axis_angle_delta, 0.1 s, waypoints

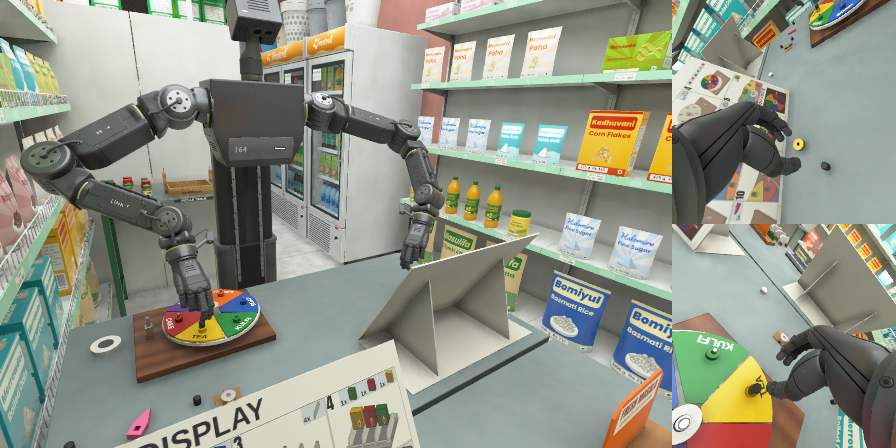R 404 -245 110, 0 0 -100, 99 17 0, 31, tips 13 17 105, 20 61 106, 6 61 106, -9 34 55, -18 33 50. L 439 319 121, 0 0 -100, -50 86 0, 31, tips 12 -18 105, 20 -60 105, 5 -61 105, -8 -33 55, -18 -33 50. Base. Camera 1103 -332 540, -81 49 -32, 51 86 3

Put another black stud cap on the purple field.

right position: 0.0 0.0 0.3; rotation: 0.47 0.34 0.82 0.6; gripper: 3.2; thumb: -0.1 0.1 0.0; index: 0.0 0.0 0.0; middle: 0.0 0.0 0.0; ring: 0.0 0.0 0.0; little: 0.0 0.0 0.0
left position: 0.0 0.0 0.0; rotation: -0.76 -0.44 -0.48 0.5; gripper: 3.1; thumb: 0.0 0.0 0.0; index: 0.0 0.0 0.0; middle: 0.0 0.0 0.0; ring: 0.0 0.0 -0.1; little: 0.0 0.0 0.0
base: 0.0 -0.1 0.0
